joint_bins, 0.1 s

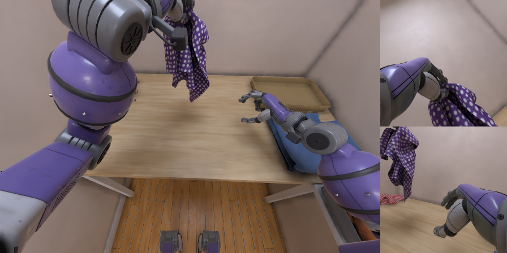R joints 15 45 1 122 62 -29 15, 485 -194 957, 39 59 -70, 86 3 51, 55, tips 15 12 124, 24 82 125, 6 82 125, -10 40 66. L joints 73 14 -30 130 9 -79 30, 546 11 1216, 72 -26 -64, -60 22 -77, 0, tips 14 -40 123, 24 -52 124, 6 -52 124, -10 -43 56. Torso joints 443. Base. Head 0 54. Camera 154 0 1317, 58 0 -81, 0 -100 0

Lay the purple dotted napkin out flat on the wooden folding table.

127 125 130 127 131 127 134 146 128 128 128 128 128 128 128 128 128 128 128 128 129 126 126 128 122 124 130 1 128 128 128 128 128 128 128 128 128 128 128 128 128 128 128 128 128 128
